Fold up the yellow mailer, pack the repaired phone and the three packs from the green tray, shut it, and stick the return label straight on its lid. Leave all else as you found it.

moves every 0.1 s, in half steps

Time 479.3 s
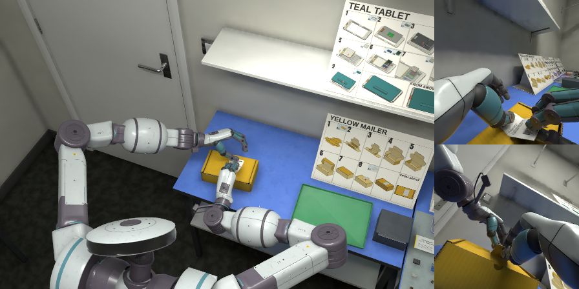C553 R497901518525550583523414545000t522550653i530566654m506565655e578866414 L506901539565571472430541441032t523467653i530415654m506415655e353830509

Lt498502500
Lt497503500
Lt496504500
Lt496505500
hold
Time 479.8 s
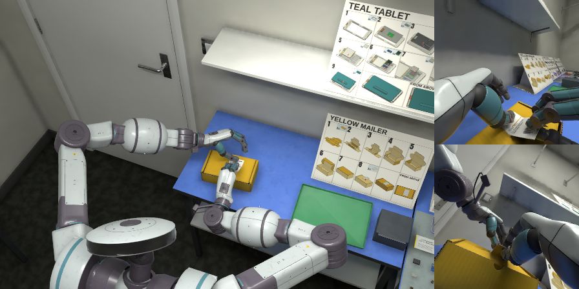C553 R497901518525550583523414545000t522550653i530566654m506565655e578866414 L506902539565571472430540441031t523467653i530415654m506415655e353830509

Ri500497499m500498499 Lt495505501
R500496500t500502499i500499499m500499499 Lt495506501
R500492503t500499500i500501500m500501500
Lt494506501
Rt500499500i500501500m500501500
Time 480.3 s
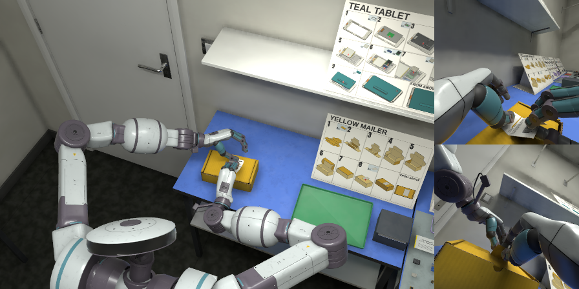C553 R497900519525550583523414545000t521548653i530567654m506565655e578865414 L506901539565571472430540441032t523468653i530415654m506415655e353830509

R500498500i500501500m500501500 L500508500t494507501
Rt500499500i500503500m500502500 Lt494507500
R498500496t500497499i500504500m500504500
R495500488t500497499i500502500 Lt494508500
R493500481t501498499
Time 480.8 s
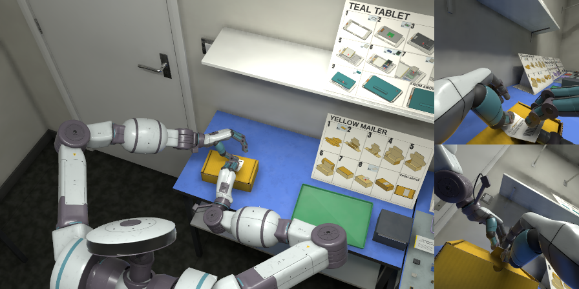C553 R497900518525550583523414545006t521543653i530570653m506569654e578866414 L506901539565571472430540441033t522469653i530415654m506415655e353830509

R491498476
R493498475497500500500 Lt493507501
R493500472493500502500t500502500e504492493
R495498472492500503500
R493496472490500505500
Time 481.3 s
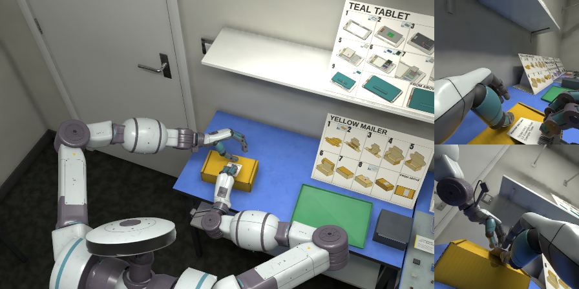C553 R495899511524553581524415548005t522544652i530570653m506570654e579865412 L506901539565571472430540441034t521470653i530415654m506415655e353830508

R496498480492500503500t500501500
hold
hold
Lt496506501
hold
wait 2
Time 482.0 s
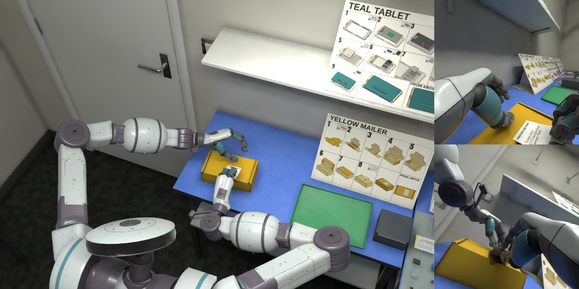C553 R494899508524556580525417551005t522545652i530570653m506570654e579864410 L505901539565571472430540441034t521469653i530415654m506415655e353830508

hold
R503502503
hold
hold
Lt496506500
hold
hold
Rt499500500
Lt497506501
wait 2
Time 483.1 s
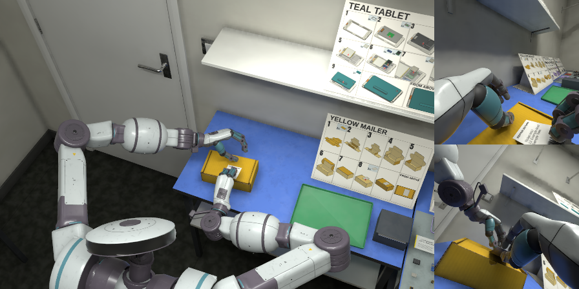C553 R494899509524556580525417551005t521545652i530570653m506570654e579864410 L505901539565571472430540441034t521469653i530415654m506415655e353830508

hold
hold
hold
Rt501500500
hold
hold
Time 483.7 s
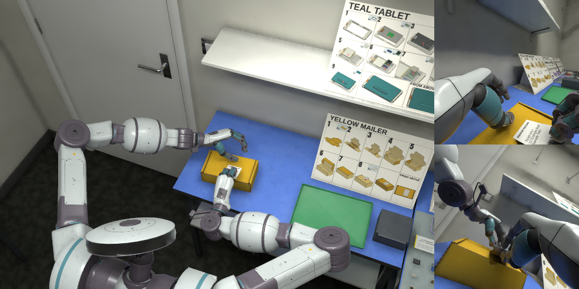C553 R494899509524556580525417551005t522545652i530570653m506570654e579864410 L505901539565571472430540441034t521469653i530415654m506415655e353830508

hold
Rt500498501i500501501m500498500 L500498500
Ri500498501m500495500 L500486500
L502474501t497506500
Ri500496500 L500470503t500500499
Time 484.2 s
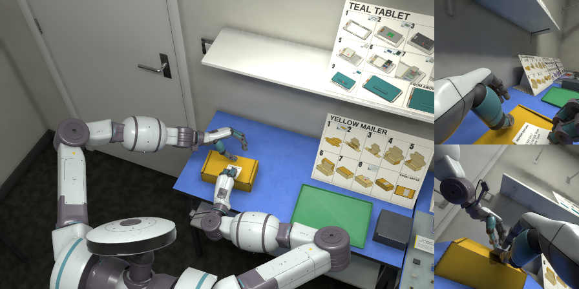C553 R495899509524556579525417551004t522543653i530568655m506565655e579864410 L506898539565571472430540441040t518475654i530415654m506415655e353827508

Rt500502500i500499500m500499500 L500476503t502496499
R500498500501500498500t500505498i500498499m500499499 Lt503495500
R499492502505500497500t500509497i500497498m500498498
R499482507511500496500t501512496i500494497m500497498 Lt501498500
R501476511511500496500t501509498
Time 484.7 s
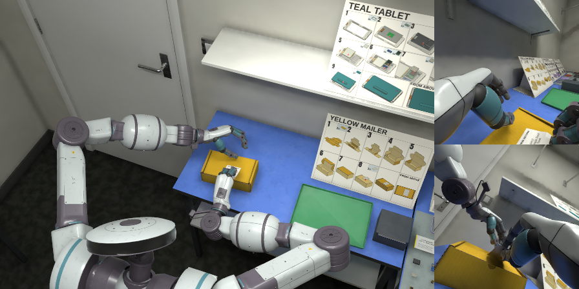C553 R494897510525551582524415546000t522548652i530565653m505564653e579865411 L506896539565571472430540441034t521470653i530415654m506415655e354824507

R505474518511500496500e499490507
R509482526510500498500t500506498m501497499
R509490535510500498500t500506498
R508496539m501496499
R509502538e492494512
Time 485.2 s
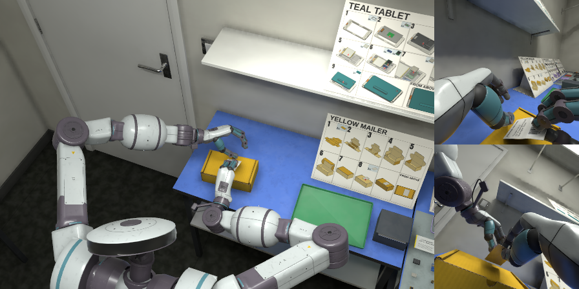C553 R497893518526545585522411541000t522549652i530565653m506564654e578864413 L506896539565571472430540441034t521470653i530415654m506415655e354825507

R508506531
R506508521
R504508511t500503499i499498500m500498499
hold
hold
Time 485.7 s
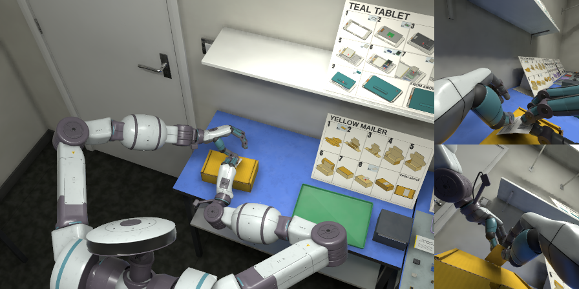C553 R498895521526545585522411541000t522549652i529566654m506563654e577863414 L506896539565571472430540441034t521470653i530415654m506415655e354825507

Ri500497499
hold
hold
R500500500
R498498499
hold
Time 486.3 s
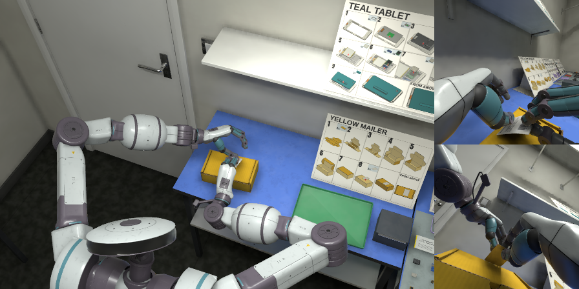C553 R498894521526545585522411541000t522549652i530565654m506563654e577863414 L506896539565571472430540441034t521470653i530415654m506415655e354824507

hold
hold
R501504498500506500500
R503506497500510500500
R500510497
R498512496
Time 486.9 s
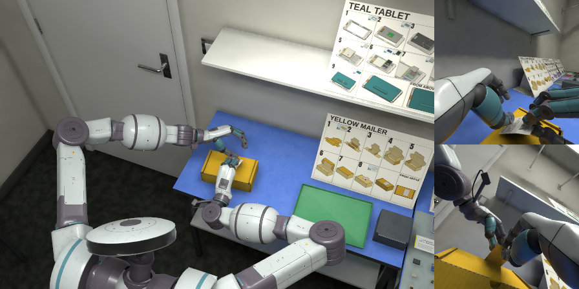C553 R498895521529545584524411540000t522549652i530565654m506563654e576865416 L505896539565571472430540441034t521470653i530415654m506415655e354824507

R497514495
R498512493497500500500 L501500498
R500510494 L501506498
R500510494496500502500 L503514497
R498512496496500502500 L501518496
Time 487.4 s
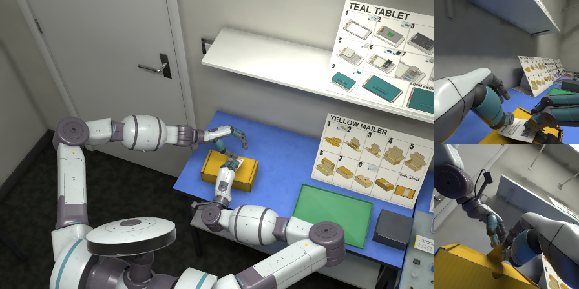C553 R497898519529547583524412541000t522549652i530565654m506563654e576866416 L506897539565571472430540441034t521470653i530415654m506415655e354826508

R498510496496500502500 L501516496
R497510495496500502500e499496502 L500510497
R498508493t499504499m500497498
hold
hold
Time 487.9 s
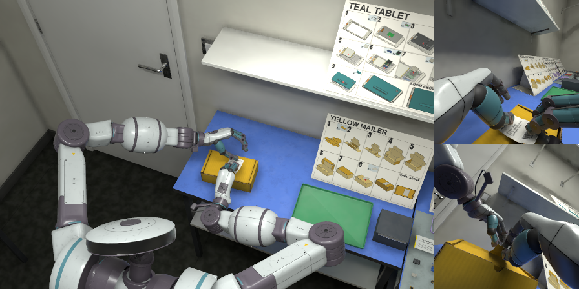C553 R497901518528550582525414544000t522549652i530565654m506563653e576866416 L506899538565571472430540441034t521470653i530415654m506415655e353829508

hold
hold
R500500500
hold
L500502500
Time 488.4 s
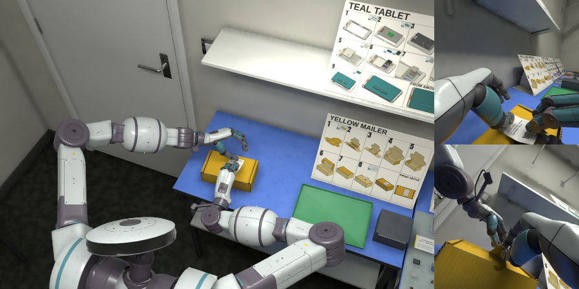C553 R497901518528549582525413543000t522549652i530565654m506563653e576866416 L506899538565571472430540441034t521470653i530415654m506415655e353829508

L500506500
L499512502
L499514502
L500512500
hold
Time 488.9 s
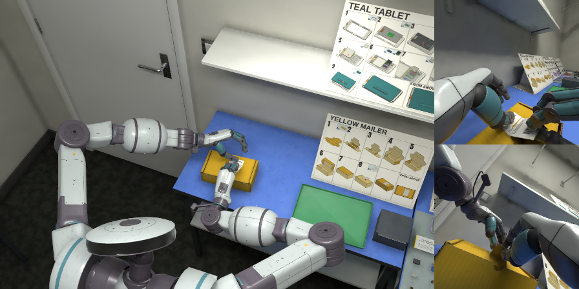C553 R497901518529549582525413543000t522548652i530565654m506563653e576866416 L506901538565571472430540441033t522468653i530415654m506415655e353831509

hold
hold
Rt500499500i500503500m500504501 L502504501
Rt499500500i499503500m500503500
Rt499500500i499503500m500503500 Lt498502501
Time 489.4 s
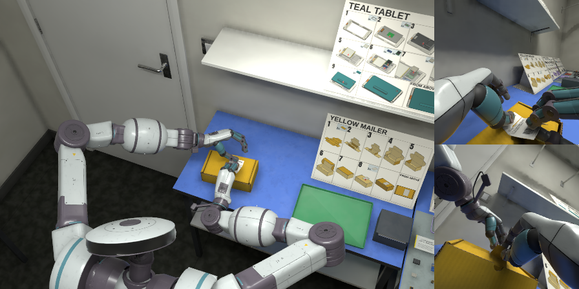C553 R497901518528549582525413543000t522548652i529568654m506566654e576866416 L506901538565571472430540441033t523468653i530415654m506415655e353830509

Rt500501500i499505501m500503500 Lt497503501
Ri500506502m500504501
Ri500506502m500505501
Ri500505501m500505501
Ri500504500m500505501 Lt496504500
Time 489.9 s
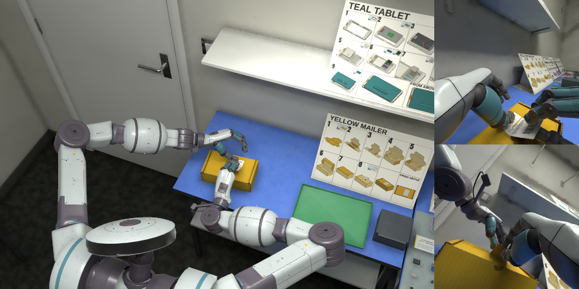C553 R497900518528549582525413543005t522549652i529575656m506572655e576866416 L506901538565571472430540441033t522468653i530415654m506415655e353830509

Ri500504500m500505501
Ri500505501m500505501
Ri500506501m500505501
Ri500506501m500505501
Ri500505501m500505501 Lt496504500
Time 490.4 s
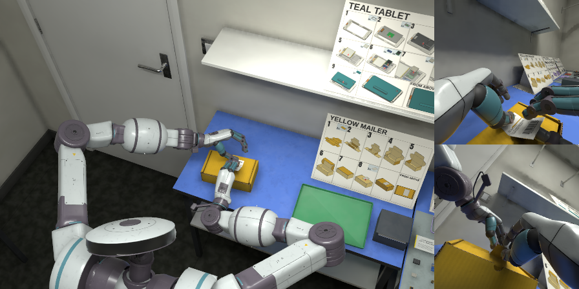C553 R497900518529549582525413543013t522548652i529583657m506579656e576866416 L506901538565571472430540441033t522469653i530415654m506415655e353830509

Ri500505501m500505501
Ri500505500m500505501
Rm500505501
R498500496i500504500m500505501 Lt495505501
R498500493i500506501m500505501
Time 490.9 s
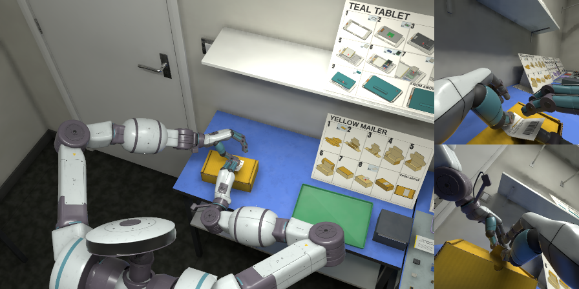C553 R497901518529550582525414544021t522547653i529590657m506587658e576866416 L506901538565571472430540441033t522469653i530415654m506415655e353830509

R497498492i500506500m500505500
R495498490t500501499m500505500
Ri500503500m500505500
Rt500502499i500505500m499505500
Ri500506500m499505500
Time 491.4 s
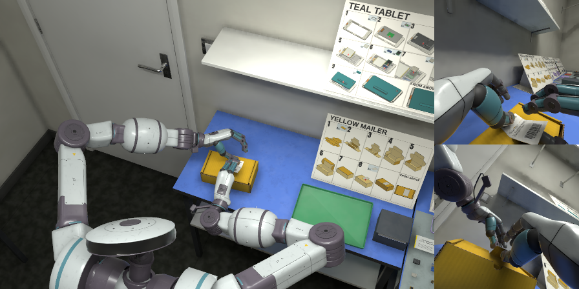C553 R496901516529549582525413543030t522546653i529597657m505595658e576867416 L506901538565571472430540441034t522470654i530415654m506415655e353830509

Rm499505500
Ri500505499m500506500 Lt495504500
Ri500505499m500506500
R502496501496500502500i500505500m500506500
R503494505492500503500i500507500m500506500 Lt494504500
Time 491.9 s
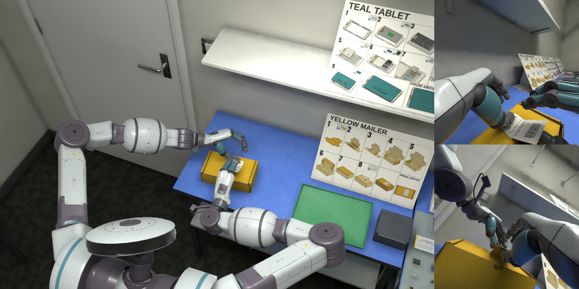C553 R497900516528551581526414545037t522547653i529606657m505603658e576867415 L506901538565571472430540441034t522470653i530415654m506415655e353830508

R502492510489500504500i500506500m500505500
R504492511487500502500m500505500 Lt494503500
R502494510490500502500i500503499m500505499
Ri500503499m500505499
Ri500503499m500505499
